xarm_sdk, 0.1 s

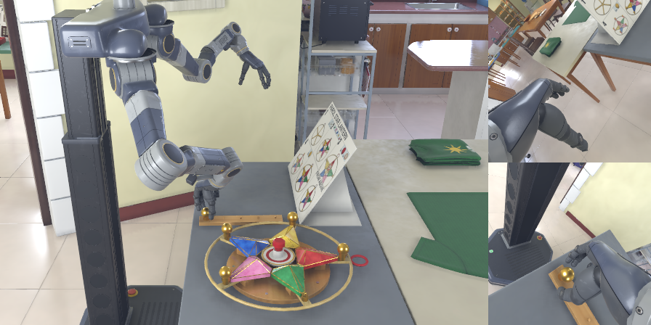R 256 -131 823, 0 0 -100, -51 86 0, 50, tips 15 14 124, 23 79 126, 6 80 125, -10 40 66, -22 39 60. L 420 631 999, -1 0 -100, -90 43 0, 96, tips 15 12 123, 21 -106 124, 4 -106 125, -13 -107 122, -28 -104 102. Base. Camera 352 -1539 1650, 1 90 -43, 100 -1 1
right.set_servo_cartesian([256.4, -131.3, 823.5, -179.9, -0.1, -149.3])
right.set_gripper_position(445)
right.move_thumb(14.9, 14.3, 124.1)
right.move_index(23.5, 79.4, 125.5)
right.move_middle(6.0, 79.6, 125.4)
right.move_ring(-9.6, 39.8, 66.0)
right.move_little(-21.5, 39.2, 59.8)
left.set_servo_cartesian([419.9, 631.0, 999.0, 179.8, -0.3, -115.6])
left.set_gripper_position(850)
left.move_thumb(15.1, 12.0, 123.1)
left.move_index(21.1, -105.7, 124.2)
left.move_middle(4.0, -106.2, 125.3)
left.move_ring(-12.5, -106.9, 121.5)
left.move_little(-28.1, -104.4, 102.2)
base.move(0.0, 0.0, 0.0)

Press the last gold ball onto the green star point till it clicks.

right.set_servo_cartesian([255.7, -131.0, 821.7, -179.9, -0.1, -149.3])
right.set_gripper_position(242)
right.move_thumb(15.0, 26.5, 124.1)
right.move_index(23.5, 67.1, 125.5)
right.move_middle(6.0, 67.3, 125.4)
right.move_little(-21.0, 39.3, 59.6)
left.set_servo_cartesian([419.7, 630.9, 999.2, 179.8, -0.3, -115.6])
